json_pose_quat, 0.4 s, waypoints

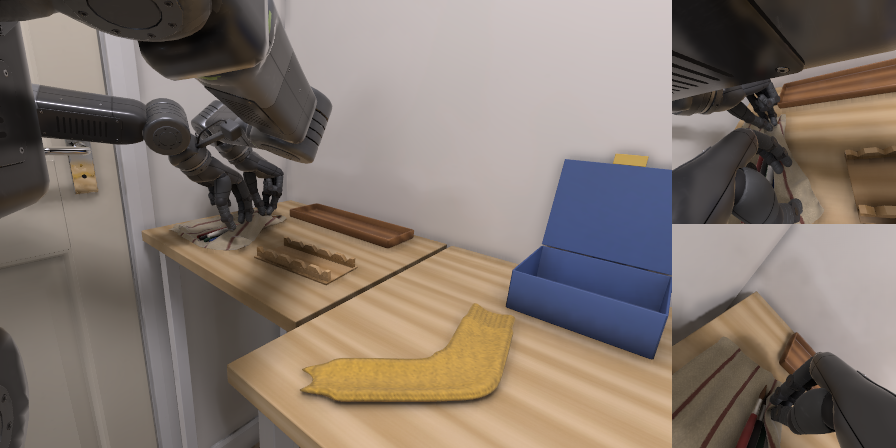R 621 -318 38, -14 -10 -98, 57 -82 1, 0, tips 15 39 126, 24 51 126, 6 49 127, -10 42 58, -22 41 53. L 494 -259 51, -7 -23 -97, -90 43 -3, 39, tips 15 -20 124, 24 -74 126, 6 -73 126, -10 -40 66, -22 -39 60. Base. Camera -242 -285 273, 93 -22 -30, -22 -97 3
{"right": {"position": [0.621, -0.318, 0.038], "rotation": [0.029, 0.950, 0.300, -0.083], "gripper": 0.000, "thumb": [0.015, 0.039, 0.126], "index": [0.024, 0.051, 0.126], "middle": [0.006, 0.049, 0.127], "ring": [-0.010, 0.042, 0.058], "little": [-0.022, 0.041, 0.053]}, "left": {"position": [0.494, -0.259, 0.051], "rotation": [0.092, 0.529, -0.840, 0.076], "gripper": 0.039, "thumb": [0.015, -0.020, 0.124], "index": [0.024, -0.074, 0.126], "middle": [0.006, -0.073, 0.126], "ring": [-0.010, -0.040, 0.066], "little": [-0.022, -0.039, 0.060]}, "base": [0.000, 0.000, 0.000]}

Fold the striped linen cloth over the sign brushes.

{"right": {"position": [0.620, -0.317, 0.039], "thumb": [0.016, 0.050, 0.122], "index": [0.023, 0.047, 0.125], "middle": [0.006, 0.042, 0.123], "ring": [-0.011, 0.042, 0.058], "little": [-0.021, 0.041, 0.053]}, "left": {"position": [0.491, -0.269, 0.046], "rotation": [0.092, 0.552, -0.824, 0.084], "gripper": 0.037, "thumb": [0.015, -0.020, 0.125], "index": [0.024, -0.073, 0.126], "little": [-0.021, -0.039, 0.060]}}
